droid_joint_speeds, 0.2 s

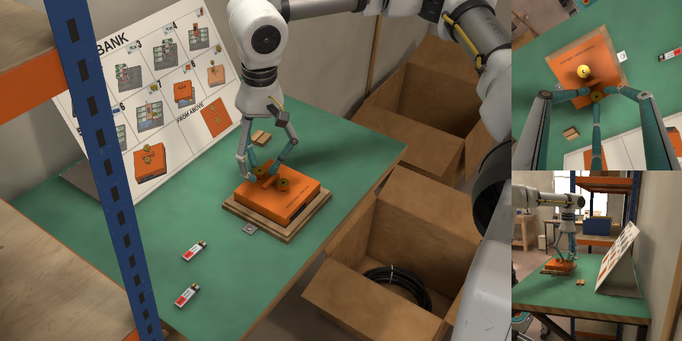R joints 107 56 -99 106 -84 89 -160, 495 -215 914, 0 0 -100, 87 49 0, 32, tips 0 -22 199, 20 11 200, -20 11 200. Torso joints 280. Camera 94 429 1582, 40 -63 -66, -85 -53 -1

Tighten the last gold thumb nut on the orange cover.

[-0.01, 0.01, 0.01, 0.00, 0.00, 0.00, -0.16, 0.81, 0.000, 0.000, 0.000, 0.000, 0.000, 0.000, 0.000, 0.000, 0.000, 0.000]
